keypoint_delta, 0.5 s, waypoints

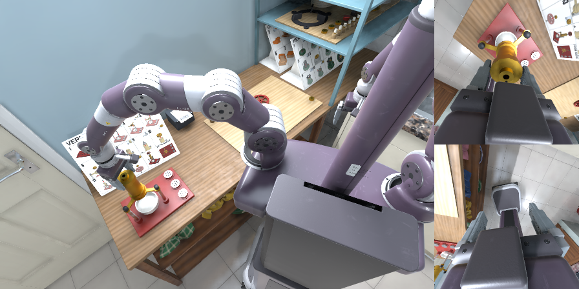R 419 683 575, 0 100 0, 90 0 -43, 94. L -415 692 404, -2 100 1, 27 0 96, 65. Base. Camera 948, -9 79 60, 99 12 0

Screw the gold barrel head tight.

R500500500 L501504502548502435454499561 B500500500
